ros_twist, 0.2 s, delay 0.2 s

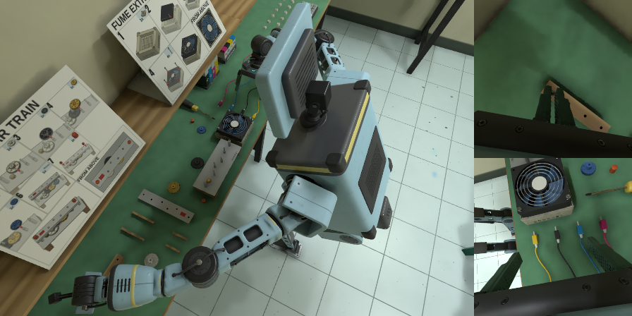R 451 -219 904, 1 50 -86, 100 0 1, 110. L 577 752 858, 35 16 -93, 42 -91 0, 8. Base. Camera 119 595 1892, 21 -43 -88, -90 -43 0

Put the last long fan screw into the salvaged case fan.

right_twist: {linear: {x: 0.000, y: 0.000, z: 0.000}, angular: {x: 0.00, y: 0.00, z: 0.00}}
right_gripper: {position: 0.110}
left_twist: {linear: {x: -0.034, y: -0.044, z: 0.058}, angular: {x: 0.00, y: 0.00, z: 0.00}}
left_gripper: {position: 0.000}
cmd_vel: {linear: {x: 0.000, y: 0.000}, angular: {z: 0.00}}
